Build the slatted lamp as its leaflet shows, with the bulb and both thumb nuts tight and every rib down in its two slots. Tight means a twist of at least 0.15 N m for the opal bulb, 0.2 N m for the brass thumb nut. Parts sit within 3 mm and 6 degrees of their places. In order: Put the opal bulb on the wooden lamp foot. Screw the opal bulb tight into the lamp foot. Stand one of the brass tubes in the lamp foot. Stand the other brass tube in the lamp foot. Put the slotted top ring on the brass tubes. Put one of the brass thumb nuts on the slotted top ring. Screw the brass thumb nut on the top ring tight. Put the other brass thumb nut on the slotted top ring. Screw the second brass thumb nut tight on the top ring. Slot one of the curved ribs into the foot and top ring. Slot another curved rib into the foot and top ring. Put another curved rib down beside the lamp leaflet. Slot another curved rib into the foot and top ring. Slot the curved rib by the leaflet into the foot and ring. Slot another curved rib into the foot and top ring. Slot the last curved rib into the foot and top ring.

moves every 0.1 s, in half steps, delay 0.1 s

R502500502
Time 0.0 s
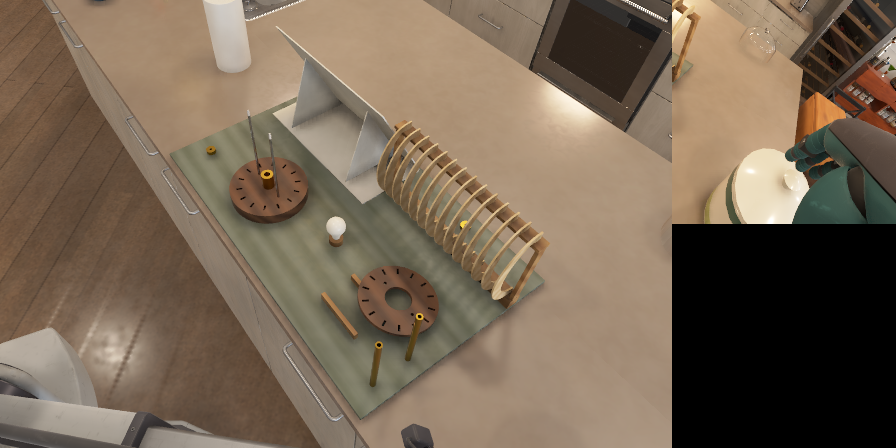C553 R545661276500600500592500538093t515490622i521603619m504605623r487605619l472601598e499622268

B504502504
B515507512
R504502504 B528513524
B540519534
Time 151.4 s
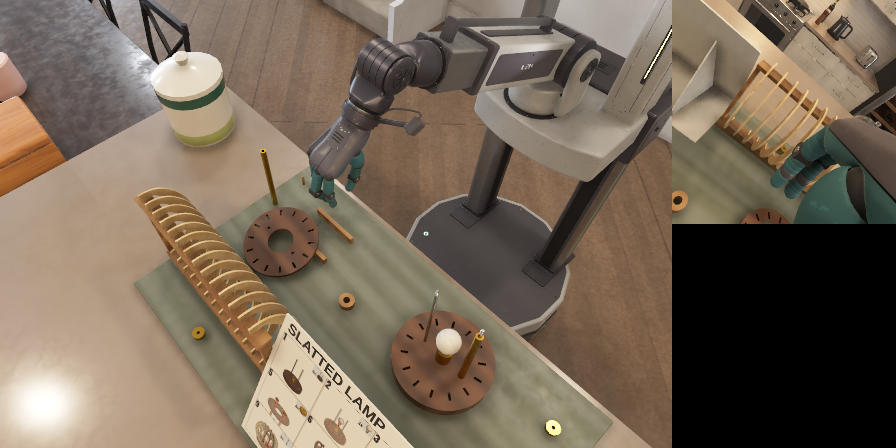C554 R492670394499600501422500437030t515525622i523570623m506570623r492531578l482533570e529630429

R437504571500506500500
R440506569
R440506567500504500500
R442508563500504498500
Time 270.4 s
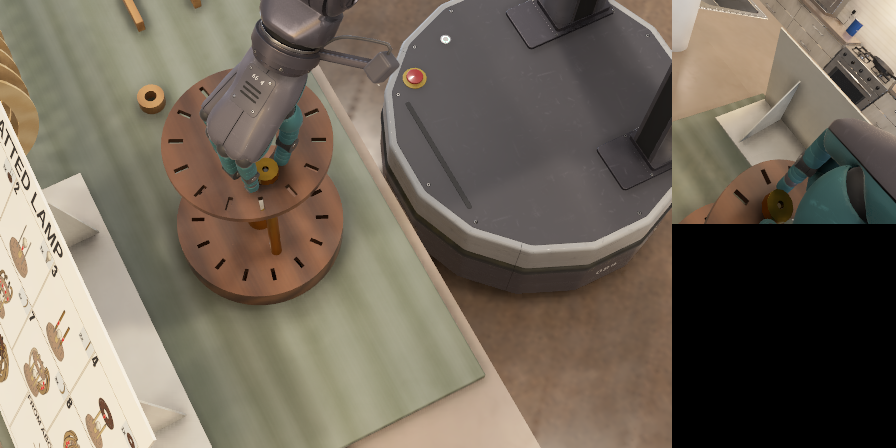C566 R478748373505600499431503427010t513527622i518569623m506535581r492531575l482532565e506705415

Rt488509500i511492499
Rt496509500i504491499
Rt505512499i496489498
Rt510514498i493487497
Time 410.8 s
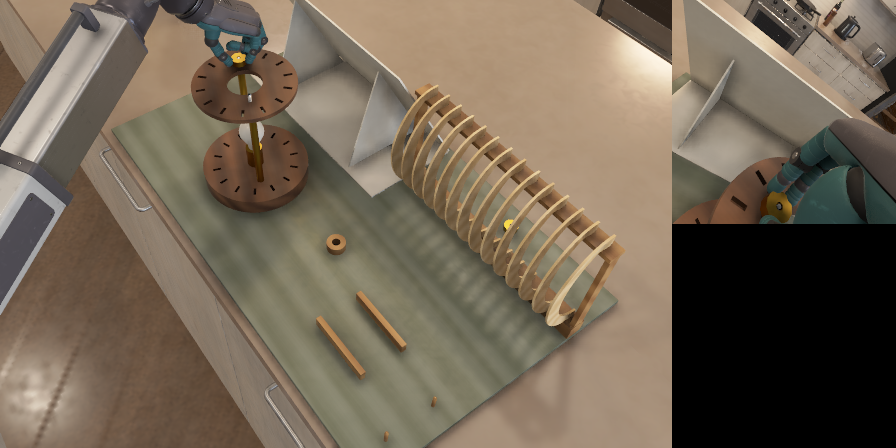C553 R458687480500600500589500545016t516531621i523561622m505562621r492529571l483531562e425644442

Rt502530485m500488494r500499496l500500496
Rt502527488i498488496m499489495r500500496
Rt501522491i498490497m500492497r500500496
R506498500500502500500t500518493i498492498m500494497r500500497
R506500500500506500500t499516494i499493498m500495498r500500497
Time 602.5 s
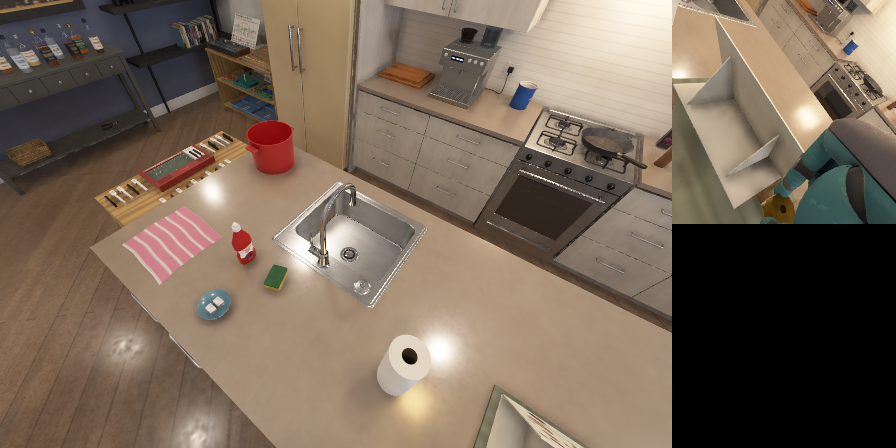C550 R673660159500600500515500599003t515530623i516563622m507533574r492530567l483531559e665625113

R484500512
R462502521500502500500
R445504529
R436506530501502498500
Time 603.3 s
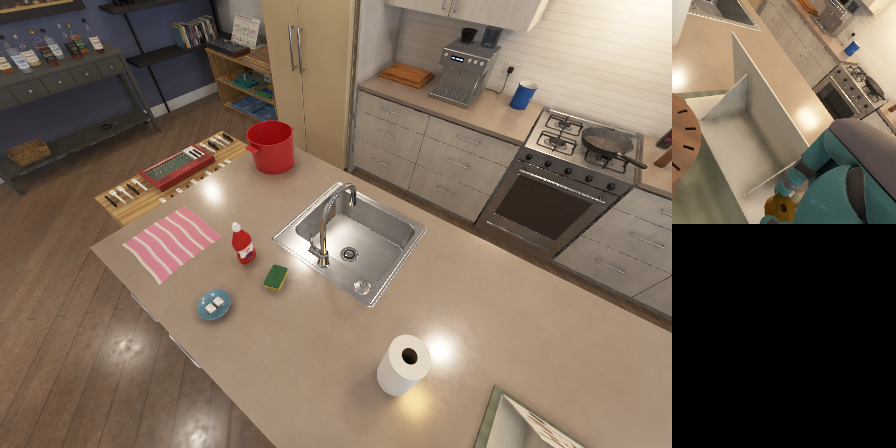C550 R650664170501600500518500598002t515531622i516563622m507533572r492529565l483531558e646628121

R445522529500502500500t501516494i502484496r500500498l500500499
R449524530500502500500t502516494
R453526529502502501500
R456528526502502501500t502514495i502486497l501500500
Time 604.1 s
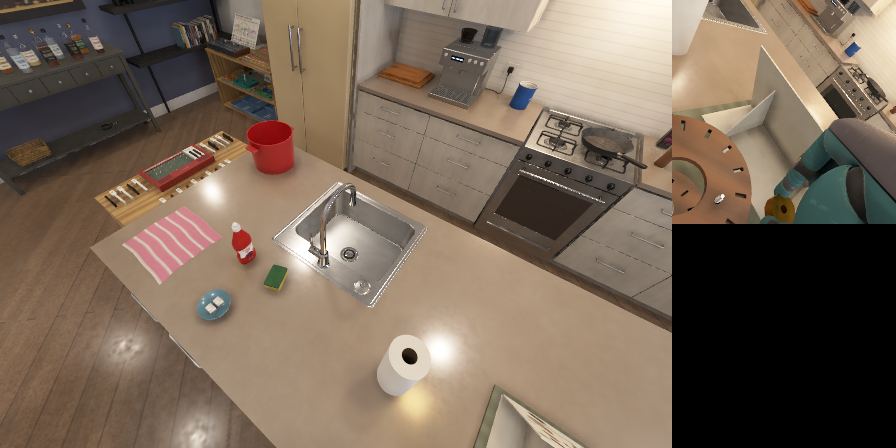C550 R631675180503600500521499598002t515530622i516562622m507533570r492529564l483531557e628637130

R471540524502502501500t501509498i501495499m500500502l501500502
R476546522t501511497i501493499r499500500
R484542516t501510497l501500502
R491530510t501511496i501492498
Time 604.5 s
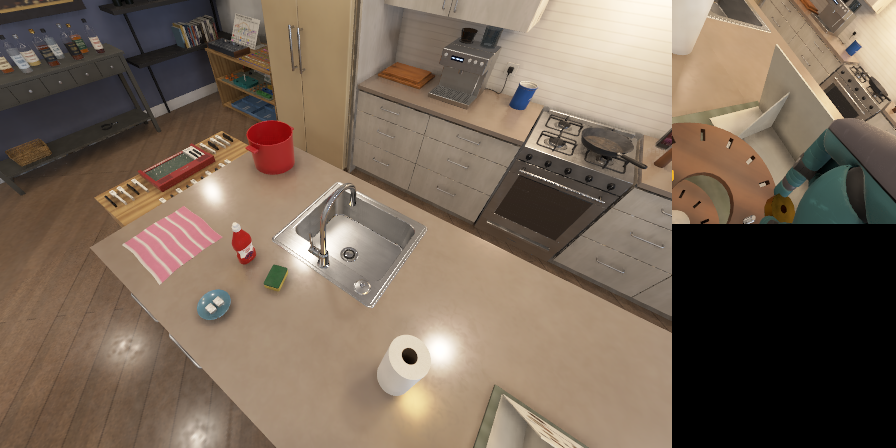C550 R625684184503600501522498598002t515530622i516563622m507533572r492529565l483531558e624644133

R496514505t501513496i501490498m500500499r500500498l501500500
Rt501508498i501493499r500500498
Rm500500501r500500499l501500501
R504500499l501500502
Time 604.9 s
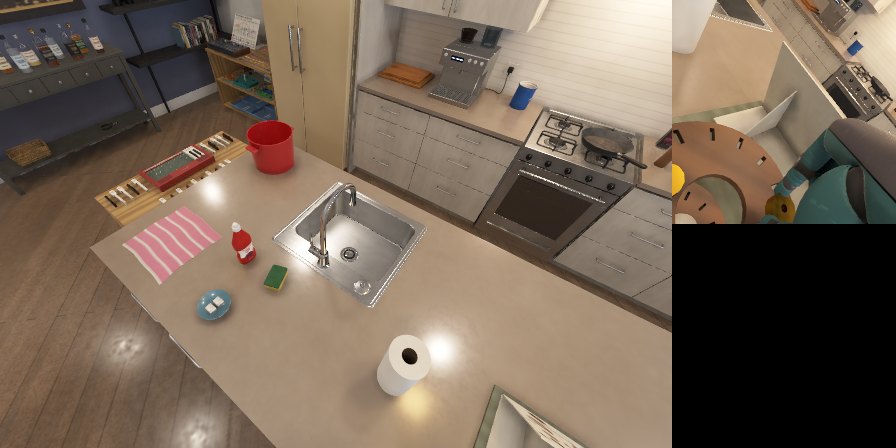C550 R625686185503600501522498598002t515531622i516563622m507533572r492529564l483531557e623646133

Rr499500500
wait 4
R506500500
hold
hold
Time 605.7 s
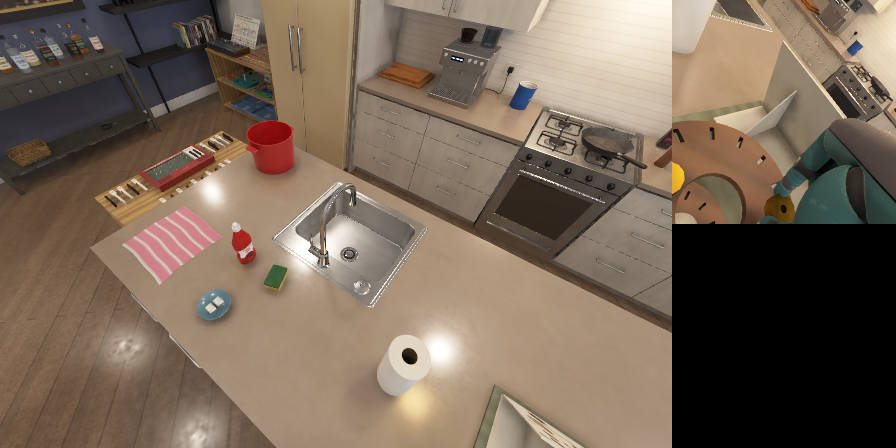C550 R625686185503600501522498598002t515531622i516563622m507533573r492529566l483530558e623646133

hold
R503502499
R501504496
R501506496
R503506497
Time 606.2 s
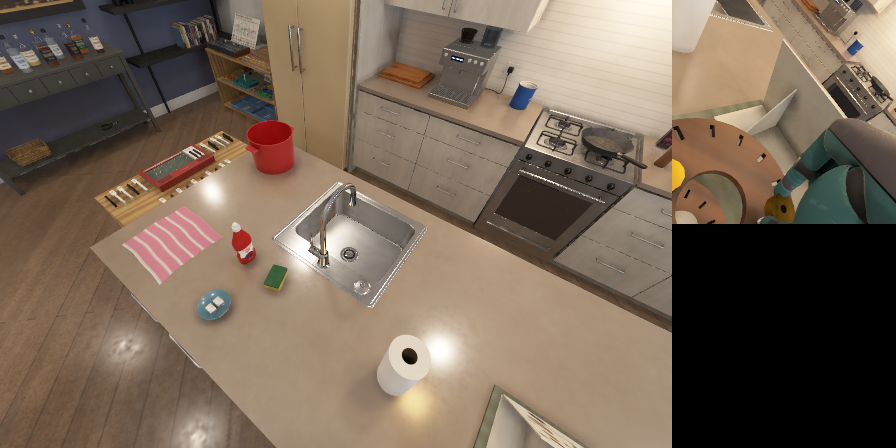C550 R625687184503600501521498598002t515531622i516563622m507533573r492529566l483530558e623647132

hold
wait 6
R502500501
R502502501
R502504501
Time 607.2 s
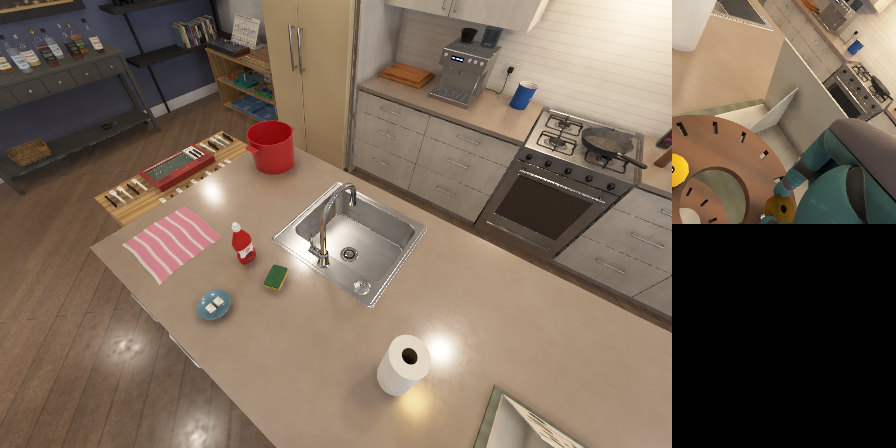C550 R625687184503600501521498598002t515531622i516563622m507533573r492529566l483530558e623648132

R502504501
hold
R504502501
R504504501
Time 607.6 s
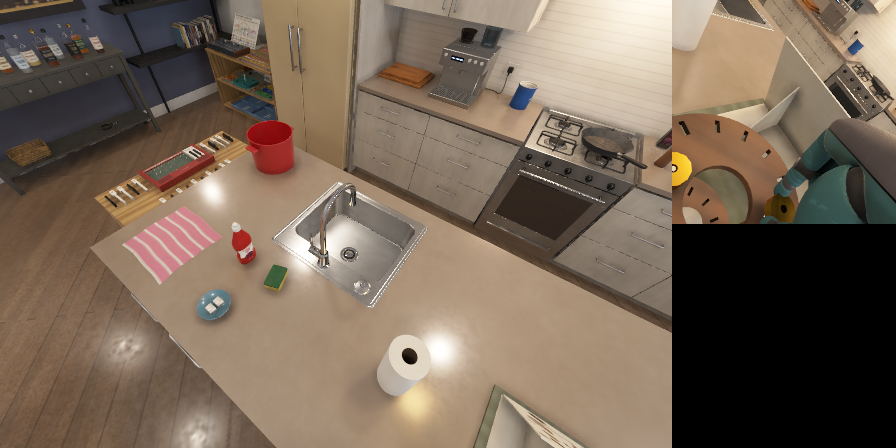C550 R625688184503600501522498598002t515530622i516563622m507533573r492529566l483530558e623648132

R503504499
R503504499
hold
R504504501
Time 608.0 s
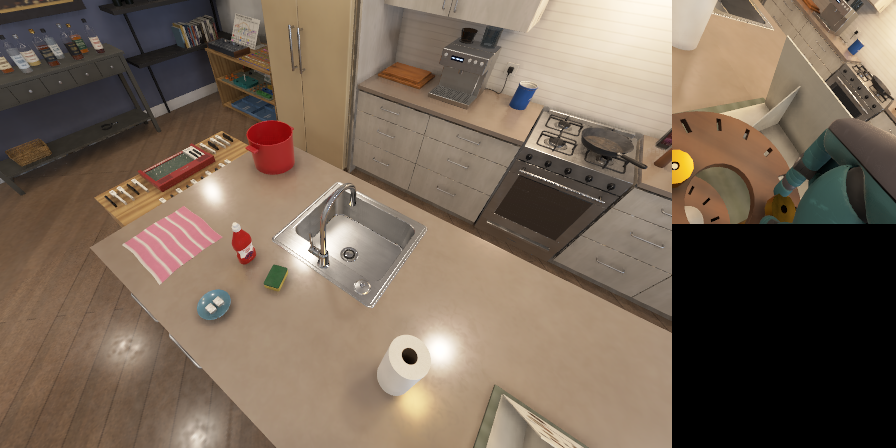C550 R625689183503600501521498598002t515531622i516563622m507533573r492529566l483530558e623649132

R504504501
R504504501
hold
R504504501
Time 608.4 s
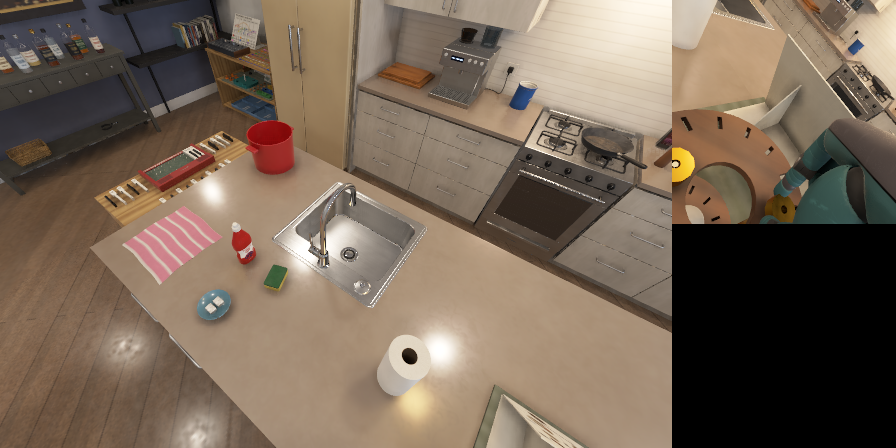C550 R625690183503600501521498598002t515531622i516563622m507533573r492529566l483530558e623649132

hold
R504502501
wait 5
Rt500504499i500497500r500501500l500500501
Rt499500500i499500500r500500501l500500501
Rt500499500i500501500r500500499l501500500
Rt500499500r500500499l501500500
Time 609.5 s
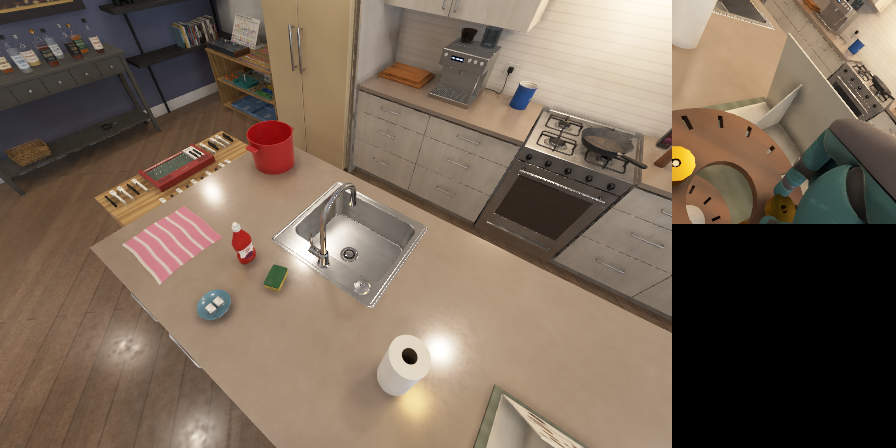C550 R625690184503600501521498598004t516529622i516564623m507533573r492529566l483530558e623650132

Rt500499500i500501500r500500499
Rt500499500i500501500
Rt500495500i499505501m500500501r500500501l500500501
Ri499506500m500501503r500500505l500501504
Rt500498499i499504500m500500507r499501507l500500505
Rm499502510r499501507l500501509
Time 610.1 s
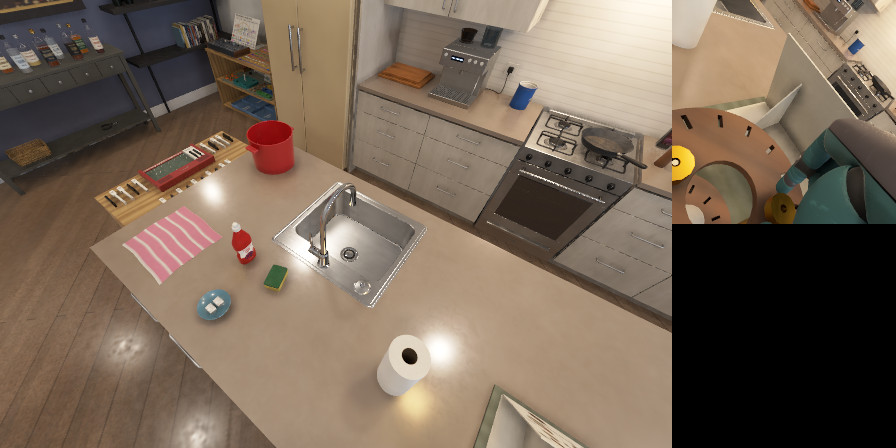C550 R625690184503600501522498598011t515525622i515570623m507533576r492529570l482531562e623650132

Rr499502507l500501507
Rm500503506r500501503
Ri500499500m500501503r500501503
Rm500501503l500501502
Rl500501502
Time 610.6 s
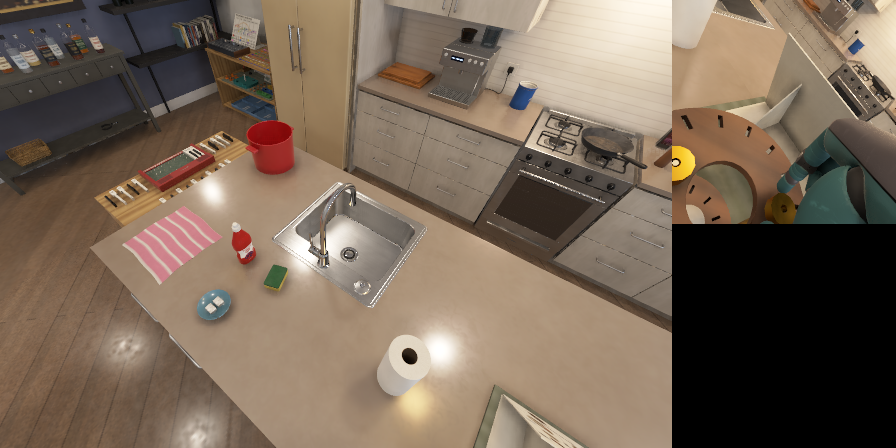C550 R625690184503600501522498598011t516526622i515569623m506535586r491531578l482532568e623650132

R506500500499500502500m500501501l500501502
R513500500496500505500
R515498500496500505500
Rl500500501
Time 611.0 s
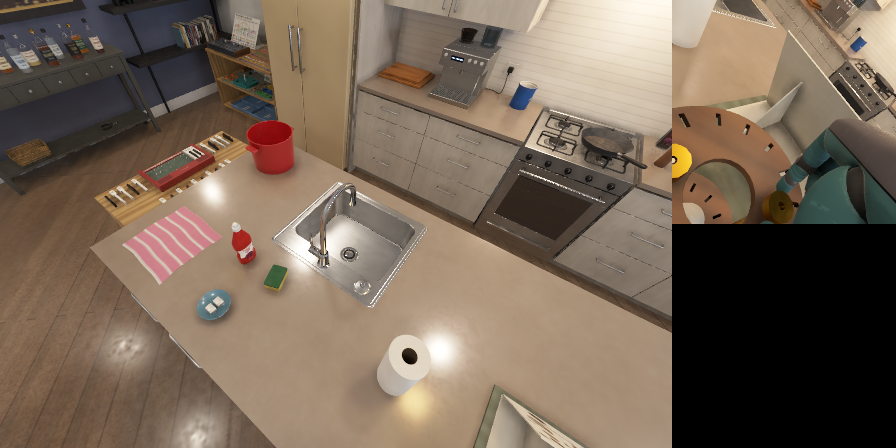C550 R626690183500600500522500598012t516526622i515569623m506536587r491532578l482532570e625649132

hold
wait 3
Rt499502500i500498500
Rt499504501i500497500
Ri500496500
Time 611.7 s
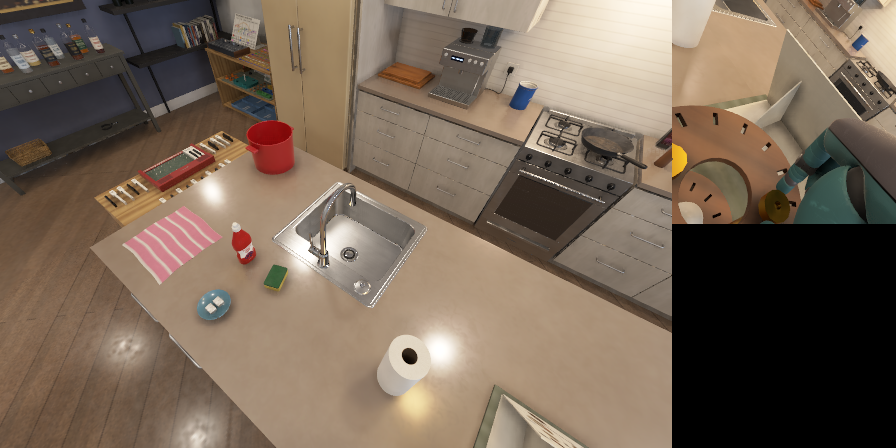C550 R626690183500600500522500598010t515527622i515567623m506536587r491532578l482532570e625649132

Rt500501500i500495499
Rt500502499i500499500
Rt501507498i501495499m500499499r500499498l501500499
Rt501511497i501491499m500498496r500499496l501499496
Rl502499496
Rm500498496r500499496l502499496
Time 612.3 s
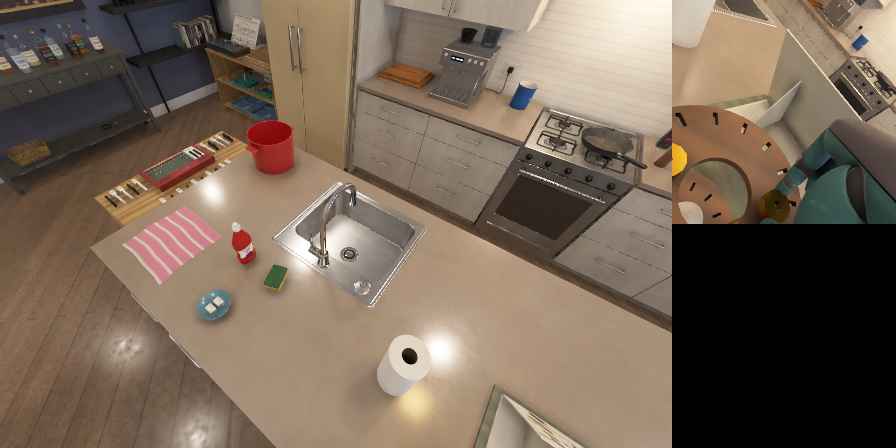C550 R626690183500600500522500598006t515529622i515565623m506535584r491531576l482531567e625649132

Rm500498496r500499496l502500496
Rm500498496r500499496l501499496
Rm500499496r500499496l501499496
Rm500499496r500499496l500499496
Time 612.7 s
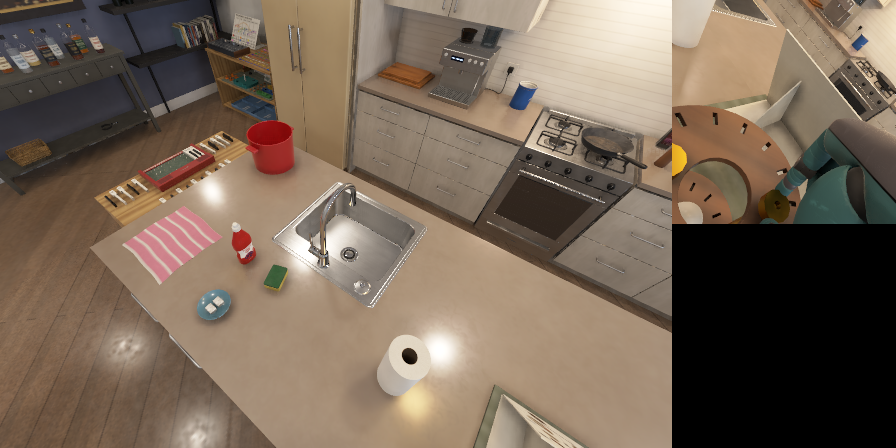C550 R626690183500600500522500598005t515529622i515565623m506533579r492530572l484530562e625649132

Rm500499496r500499496
Rm500499496r500499496l500500498
Rm501499496r500499496l500501498
hold
Rm500500497r500500496l500501499
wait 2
Rm500501498r500501497
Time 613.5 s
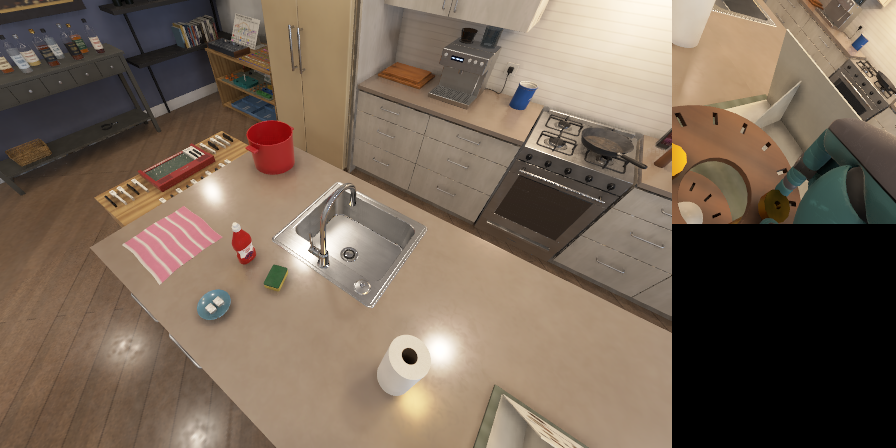C550 R626690183500600500522500598005t515529622i515565623m507533570r492529564l483531556e625649132

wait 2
Rt501504498i501496499m500500503r500500502l500500502
Rt500496500i500504501m500500505r500500504l500500503
Rt498495500i502504501m500500505r500500505l500500504
Rt493497500i507502501m500501504r500500504
